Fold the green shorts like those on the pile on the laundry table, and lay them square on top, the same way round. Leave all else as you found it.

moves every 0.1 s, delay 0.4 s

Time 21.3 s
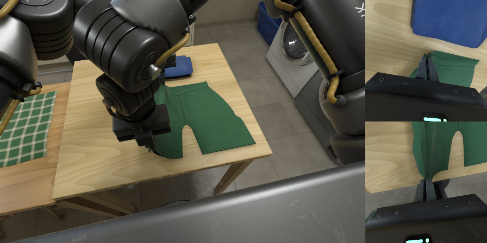C558 R485606299500600501598500522004e531513330 L485620365500600500598500521004e451535315 E488558

R521491504 L511496502
R515493503 L508497502
R510496502
R504498501 L501500500
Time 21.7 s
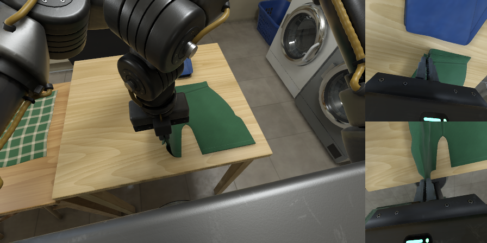C558 R493601301500600500598500522004e540509331 L489617366500600500598500521004e456534314 E488558

hold
hold
R500500500
hold
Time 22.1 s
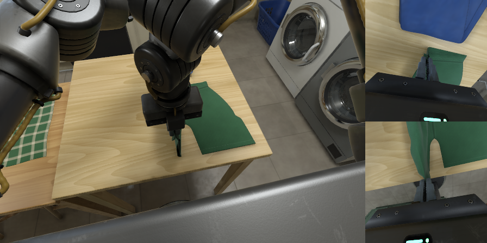C558 R499599302500600500598500522004e547506332 L492616366500600500598500521004e461534313 E488558

L499500500 B500500499
R499500499 L498500499 B501500498
R498500498500499500500 L498500498500499500500 B501500495
R498500498 L497500498 B502500494
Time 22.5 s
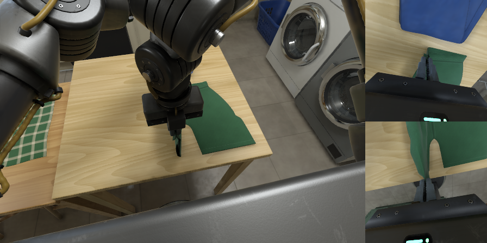C558 R499599302500600500598500522004e547506332 L492616366500600500598500521004e461534313 E488558

R498500497 L496500497 B502500492
R497500497500499500500 L494500497500499500500 B503500490
R496500496500498500500 L492500496500498500500 B503500488
R495500496499498500500 L490500495 B503500486
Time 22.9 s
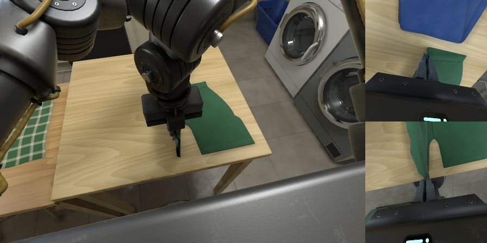C558 R498599302500600500597500522004e547506332 L491616366500600500598500522004e460534313 E488558

R494500495499498500500 L488500494500498500500 B504500485
R493500494500497500500 L487500493500497500500 B505500483
R492500494500497500500 L485500493499497500500 B505500482
R491500493500496500500 L483500492499497500500 B504500481
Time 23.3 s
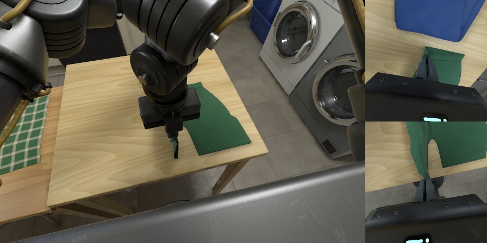C558 R497599300500600500597500524004e545506331 L489616365500600500597500524004e455533314 E488558

R490499492500496500500 L482499491500496500500 B505500480
R490499491500496500500 L481499490500496500500 B506500478
R490500492500496500500 L480500489500496500500 B506500477
R489500492500496500500 L479501489500496500500 B505500477
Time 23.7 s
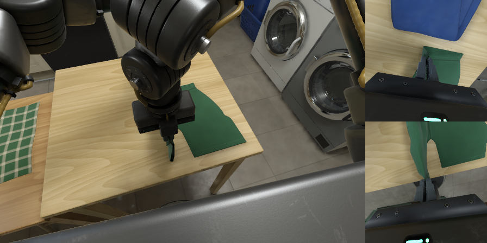C558 R494599298501600500596500528004e541506330 L483616362500600499596500527004e447532314 E488558

R488500491500495501500 L478500488500495500500 B506500477
R488499489500495501500 L477499487500495500500 B506500475
R489500490500495500500 L478500487500495500500 B506500475
R489500490500495500500 L478500487499495500500 B506500475
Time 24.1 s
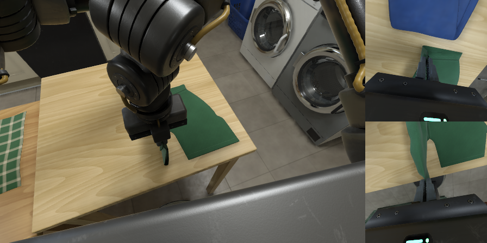C558 R490599295501600500594499534004e536506329 L476616358500600500594500533004e436531314 E488558

R488500489500495500500 L477500486499495500500 B506500476
R488500489500495500500e485496491 L477500485500495500500 B506500476
R488500489500495500500 L477500485500495500500 B506500475
R489500489500495500500 L478499485500495500500 B506500476
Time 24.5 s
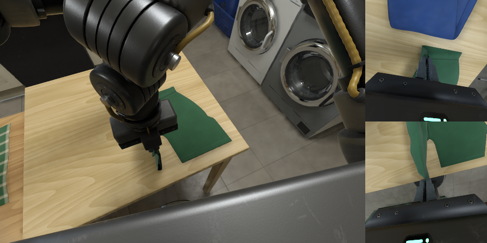C558 R486599291500600500592500540004e531506327 L467616353500600500592500539004e424531313 E488558

R490500489500495500500 L479500485500495500500 B506500477
R490500489500495500500 L479500485500495500500 B506500478
R490499490500495500500 L480500485499496500500 B505500479
R490500490500496500500 L481500485499496500500e478497490 B505500480
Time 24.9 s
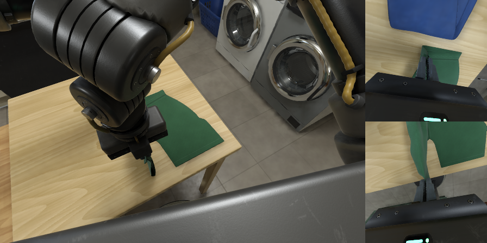C558 R481599287501600500589499546004e525506323 L458616348500600500589500546004e413531311 E488558

R491500490500496500500 L482500485500496500500 B505500481
R492500491500496501500 L483499487500496500500 B504500483
R493499492500496501500 L484499488500496500500 B504500484
R493499492500496500500 L486499488500496500500 B503500485
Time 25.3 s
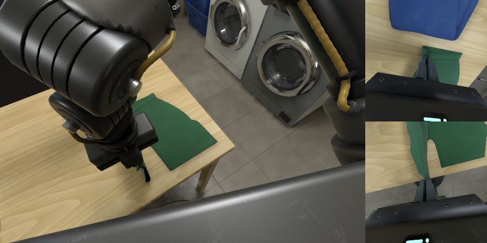C558 R477599283501600500585499552004e520505320 L450616342500600500586500552004e403531307 E488558

R494500492500496500500 L488500489500497500500 B503500487
R494500493500497500500 L488500490500497500500 B503500489
R495500494500498500500 L489500492500497500500 B502500491
R496500495500498500500 L491500493 B501500494
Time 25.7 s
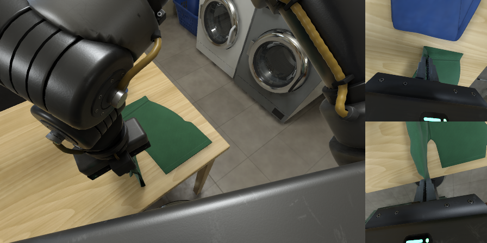C558 R474599279500600500582500557004e516505318 L443616336500600500582500557004e395530304 E488558

R497500496500498500500 L493500494500498500500 B501500495
R497500497 L494499495
R498500499500499500500 L495500497
R498500499 L496500497500499500500
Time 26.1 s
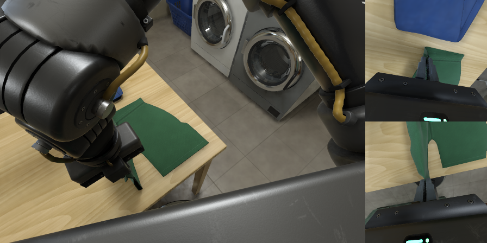C558 R472599277500600500580500560004e514505315 L439616333500600500580500560004e390530301 E488558

R499499499500499500500
hold
R500500499 L499500500
L499500500
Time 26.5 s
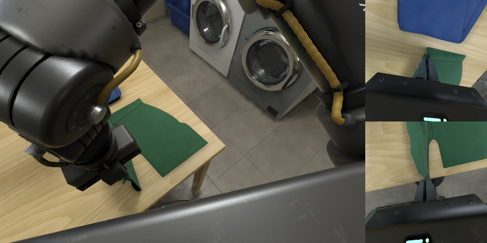C558 R470599276500600500579500562004e513505314 L436616331500600500579500561004e388531300 E488558

hold
hold
hold
R501500500
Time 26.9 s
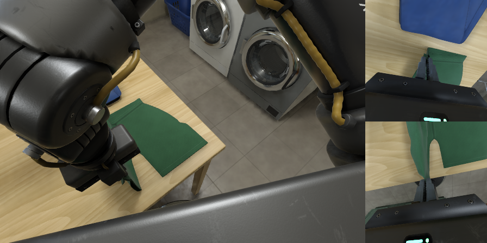C558 R470599276500600500578500562004e512505314 L436616331500600500578500562004e387531299 E488558

R504499503500500501500 L502499501499500501500
R509498506499500502500 L504499503499500502500e511492505
R514496510498501502500 L507498505498500503500e518488508
R518496514497501503500 L510498507498500503500e521487509
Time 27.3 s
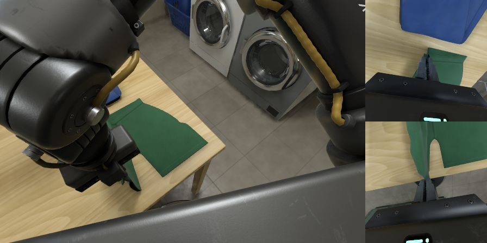C558 R470599276500600500578500562004e512505314 L436616331500600500578500562004e387531299 E488558

R521497517497500503500 L512498508497500503500e524487510
R523499518497500504500 L511499509497500504500e527485510
R526501519497500504500 L512500509497500504500e533485511
R528503520496500504500 L513501510497500505500e536486511
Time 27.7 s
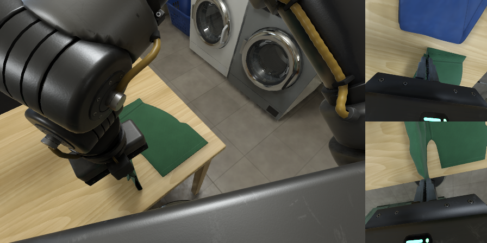C558 R475598279497600498579503562004e519505319 L438615332497600497578504562004e393527302 E488558

R529505521496500504500 L515502511496500505500e536493512
R528508521496500504500 L515503511496500505500e537494511
R527511520497500505500 L514505510496500504500e537496510
R526513519497500505500 L514505510497501504500e536499509
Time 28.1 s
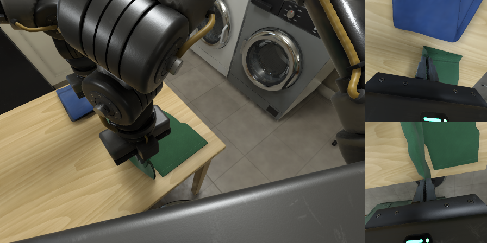C558 R483598286492600495578509562004e530507326 L442615335493600494578510562004e401523305 E488558

R525515518497500504500 L513505510497501505500
R525517518496500504500 L513507509497500505500
R523518517496500504500 L511509508496500505500
R521520516496500505500 L510509507496500505500
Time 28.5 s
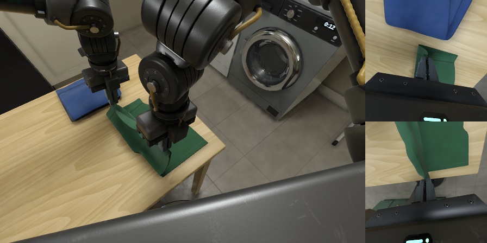C558 R494601294486598489577517561004e548513335 L448617339487598488577518561004e415520309 E488558

R518520513497500504500 L509509507497500505500
R516520511497500504500 L509509505497500505500
R513519509497500504500 L507509504497500504500
R512519508497500504500 L505508504497500504500
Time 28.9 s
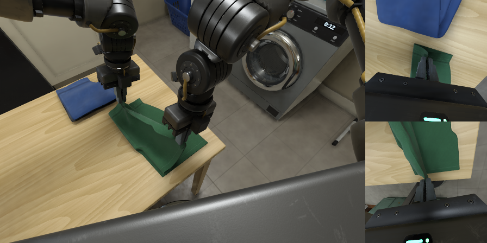C558 R503608301481597484576525560004e566523341 L452620343480597484576526560004e428523313 E488558

R510519506497500504500 L504508503497500504500
R508518505498500503500 L504507502497500504500
R506517504498501503500 L503507502498500503500
R504515503498500503500 L502506501498500503500
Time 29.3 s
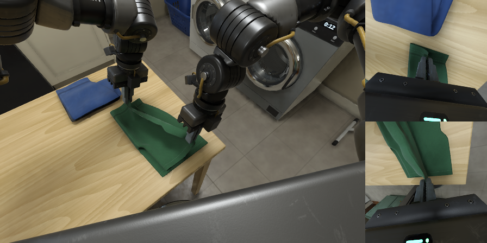C558 R509616305475595480574532559004e580534342 L456623345475595479574532559004e440528315 E488558

R503513502498500503500e512514497 L501506501498500503500
R502512501498500502500e509509499 L502505500
R502510500498501502500e508509498 L501505500498501502500
R500508499 L500504500
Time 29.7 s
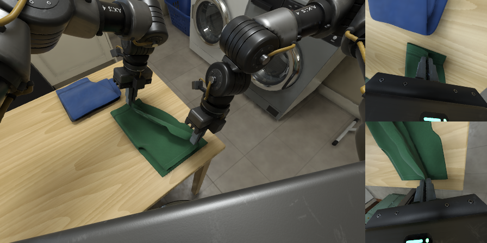C558 R512623307471593477573537557004e588543342 L457626346471593476573538558004e448533315 E488558

R500506499499500501500 L500503500499500502500
R500505500 L500502500
R500503500499500501500
hold
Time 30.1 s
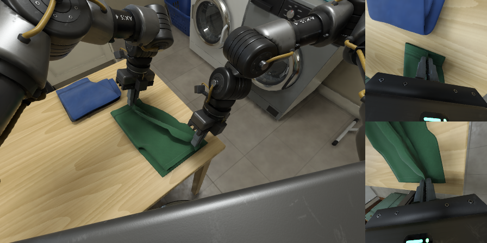C558 R513628307468591475572541556004e592547341 L458628346468591474572541556004e453536315 E488558

L499500500499500500500
hold
hold
hold
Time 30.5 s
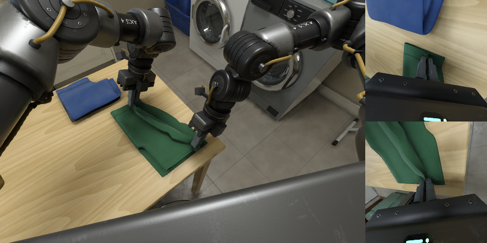C558 R513629307467591474572542556004e593550341 L458629346467591473571542556004e455538315 E488558

hold
R500500500502500498514 L500500499502500498514
R500500501504500496510 L500500499504500496510
R501500501505500494500 L500500500505500494500
R501501502505500493504 L501501502505500493503
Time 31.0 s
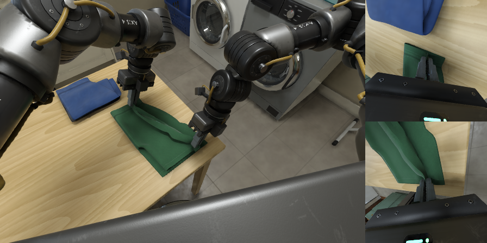C558 R513629307467591474572542556004e593550341 L458629346467590473571543556004e456538315 E488558

R503501502505500493500 L502501502505500493500
R503501502506500493516 L504501502506500493516
R504501502506500493500 L504500502506500493500
R503500503506500493510 L504500503505500493507
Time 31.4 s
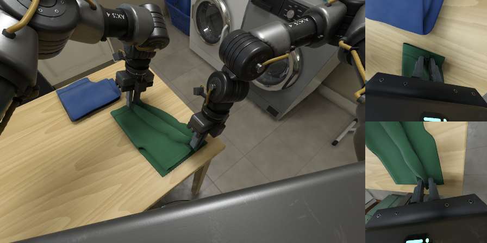C558 R513629308472594478574535558014e589548342 L458629346472593477573536558014e449535316 E488558

R504500504504500494500 L504500503504500494500
R504500503503500495506 L504500504504500495507
R504500503503500496500 L504500503504500496500
R503499502503499497500 L503499503503500496500
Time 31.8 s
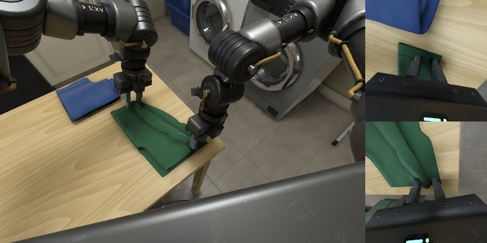C558 R515630309482598487577522560038e579543344 L459630348482597485576523560037e437533316 E488558

R502500501502500498500
R501500500501500499500
R500500500 L501500500
hold
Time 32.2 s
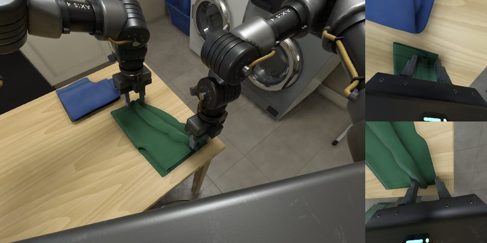C558 R516630310488599490578516561044e575541344 L461630349487599490577516561044e433532315 E488558

hold
hold
hold
R500500501503500496500 L500499499503500496500
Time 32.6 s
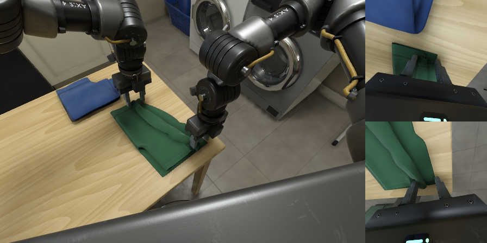C558 R516630310489599492578514561044e574540344 L461630349489599491578514561044e431532315 E488558

R500500502506500492500 L501499499506500493500
R500499503508500491500e462483498 L501499501508500491500
R502499503507500492500e469481497 L503499503507500491500
R507500505505500493500 L506499505505500493500
R510501506504500495500e487487497 L509499506504500495500
R510501507e498491498 L510500507
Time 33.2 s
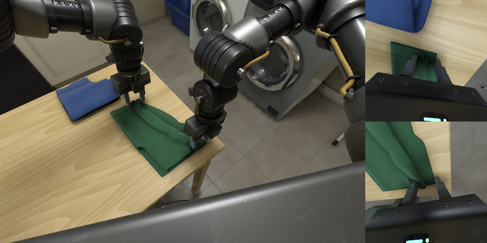C558 R516630310494600495578508562044e568539344 L461629349493600494578509562044e426532314 E488558

R509500507501500499500 L509500507
R509500507 L509500507
R509501508 L509501506
R509501508 L509501507
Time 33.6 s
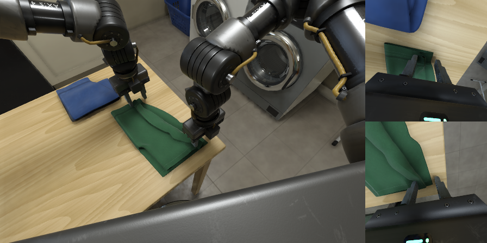C558 R518630312503600503579496562044e559533343 L463629351503600502579496562044e419532314 E488558

R508500508 L509501507
R508500507 L509501507
R508500507 L509501507
R508500506 L509501507
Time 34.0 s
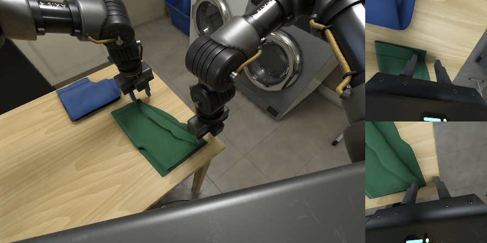C558 R522630315504600504579495562044e563532343 L467629353504600503578495562044e423533314 E488558

R509500507 L508500507
R509499506 L508500507
R507499506 L507499505
R504499503 L504499503
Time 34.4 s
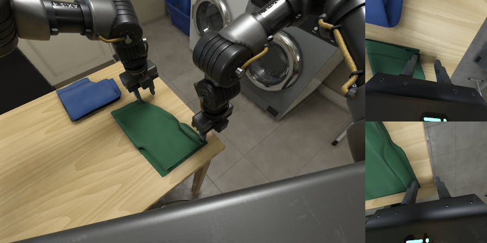C558 R525630318504600504578495562044e568532343 L470630356504600503578495562044e427534315 E488558

hold
L500500501
R500500500 L500500500
hold
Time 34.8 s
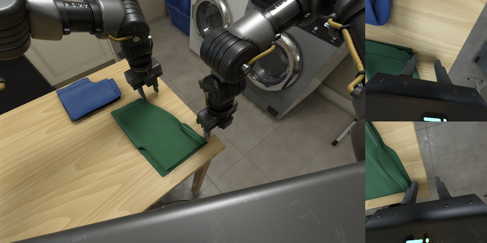C558 R528630321504600504579495562044e573532343 L473630359504600503578495562044e432535316 E488558

hold
R498492500500500500506
R495483500500500500514
R487477500501500499500
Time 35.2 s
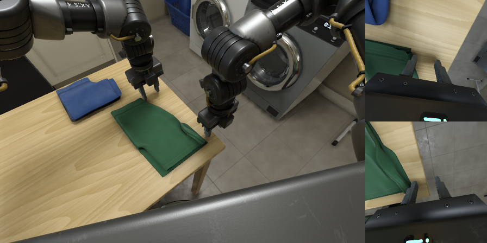C558 R529630321504600504579495562044e573532343 L474630359504600503578495562044e432535316 E488558

R478477498501500498517
R470483496501500498500
R466492494501500498506e459489496
R468503492
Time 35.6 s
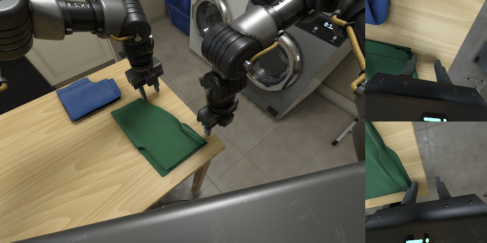C558 R528627321504600504579495562049e573529342 L474630359504600503578495562044e432535316 E488558

R473511492
R481516494
R489518496
R496517498
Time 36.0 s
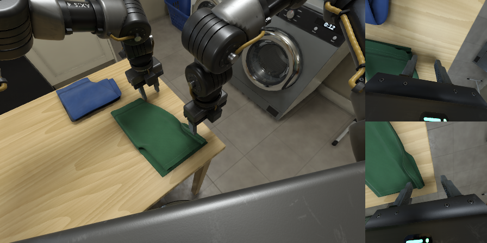C558 R518620320506600505578492561072e561523341 L474630359504600503578495562044e432535316 E488558

R500513500
R504507503
R507503505
R509501507
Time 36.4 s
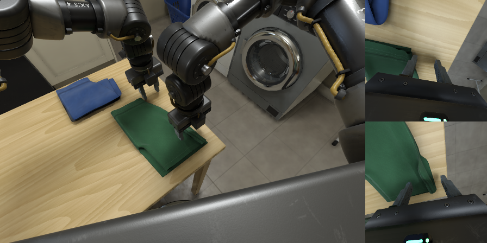C558 R510626318507600505578491561072e551527341 L474630359504600503578495562044e432535316 E488558

R510501507
R510500508
R510500508
R510500508
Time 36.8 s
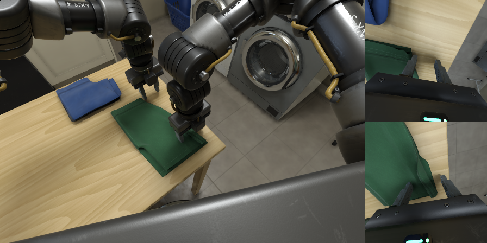C558 R511629319507600505578491561072e552531342 L474630359504600503578495562044e432535316 E488558

R509500508
R509500508
R509500508
R510500507
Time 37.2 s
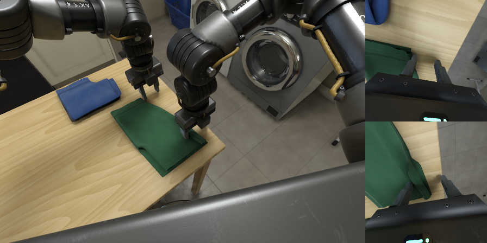C558 R514630321507600505578491562072e556531342 L474630359504600503578495562044e432535316 E488558

R510500507
R510500507
R510499508e511496499
R510499508
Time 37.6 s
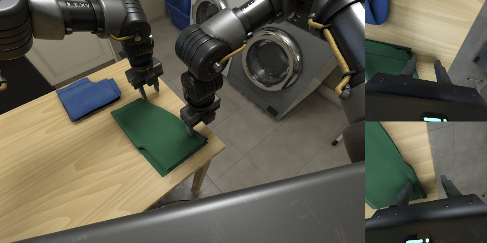C558 R518630325507600505578491562072e561531343 L474630359504600503578495562044e432535316 E488558

R510499508
R510500507
R510500507
R509499507
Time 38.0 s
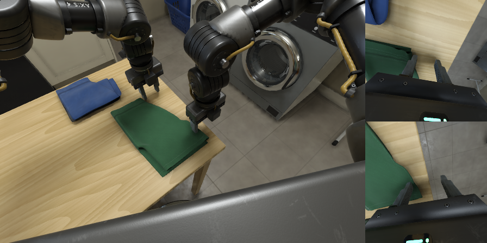C558 R522630328507600505578491562072e566531343 L474630359504600503578495562044e432535316 E488558

R508497507
hold
R502499502
hold
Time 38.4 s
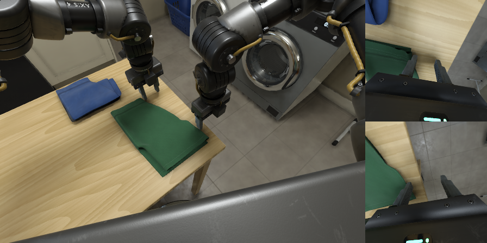C558 R526630331507600505578491562072e571530342 L474630359504600503578495562044e432535316 E488558

hold
hold
R500491500500506500503 L500491500500493499504
R499483500499513501497 L500482498500486498508
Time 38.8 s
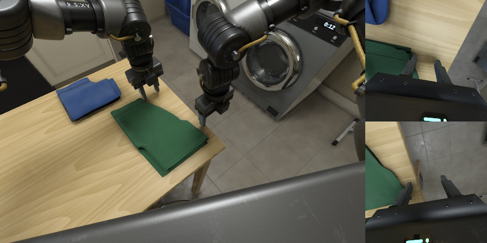C558 R528629333507600505578491562072e574530342 L474630359504600503578495562044e432535316 E488558

R496480500499517501500 L500478494499482498500
R493482498498518501492 L500481489499483498506
R491485498498517501500 L500484486499483498500e486489496
R489486498498517502500 L499486484499483498504
R488487498498517501500 L499487482499482498500
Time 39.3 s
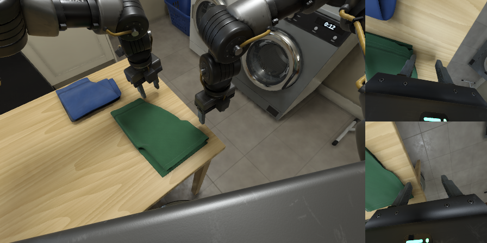C558 R528624333506600504586493550074e575526341 L474625358505600503568494573052e429533315 E488558

R487487498498518501497 L500487481499482498504
R486489499498518501500 L500489479499482498500
R486491498498517502500e496495499 L500490478498482498500
R486493498498517502500e494495499 L500492477498483498500
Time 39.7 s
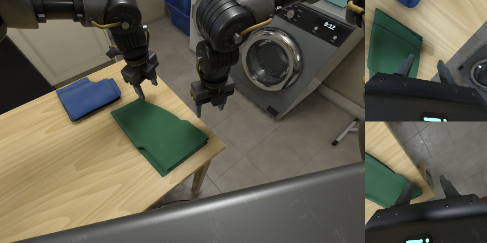C558 R524619332505600500595495531067e575524341 L474619353507600504552493585060e425529314 E488558

R486494498498517501500 L500493476499483499500
R485496497498517501500 L500495475499483499500
R485497497498517501500 L500497475499483498500e491496496
R484498497498518502500 L501498475498482498500e491491495
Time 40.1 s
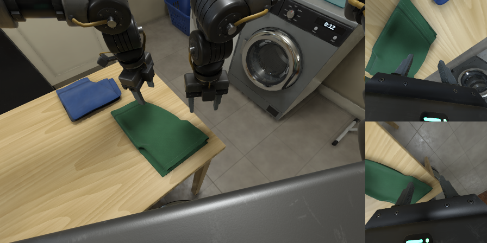C558 R519615331503600496600497508064e573522340 L474615345509600504529493596064e418528312 E488558

R485499497498518502500 L501499474499482498500e492491495
R485500497498517501500 L501500474499482498500
R484502498498517501500 L500502474499483498500
R483503498499517501500 L500503476498483498500
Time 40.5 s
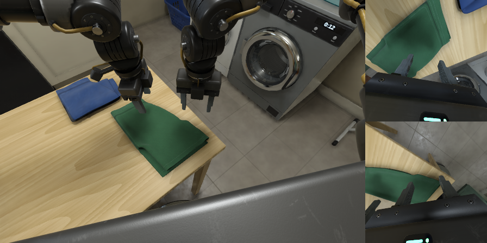C558 R513613330500600493599499484064e570521340 L474613335509599506506494600064e413528311 E488558

R485505498499517502500 L500505477498482498500
R487505498498517502500 L501506478499482498500
R488506498498517502500 L501506479499483498500
R488508498498517501500 L500507480499483498500
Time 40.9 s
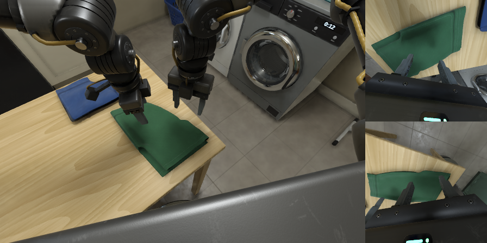C558 R507613329497600491592500461064e567523341 L474613325511599507482495598064e410526310 E488558

R488510498498517501500 L499509481499482498500
R489511498498518501500 L499511483499482498500
R491512499499517501500 L500513485499484498500
R493514499499511501500 L501514488499489499500
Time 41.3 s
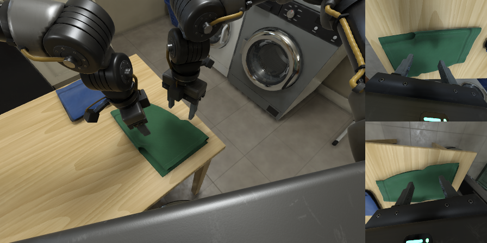C558 R502615329492599490581500441064e565527342 L474615317512599508458497591064e409528310 E488558

R495516499e496510502 L501516492
R497518499 L500518496
R499518500 L499519498e501514503
R500513500 L499513499e501508501
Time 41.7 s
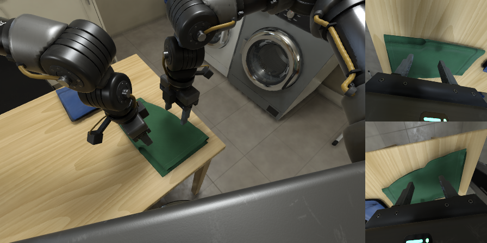C558 R498620328489599490565500424064e563532343 L474620311512599510439500579064e409532311 E488558

L500506500
hold
hold
hold
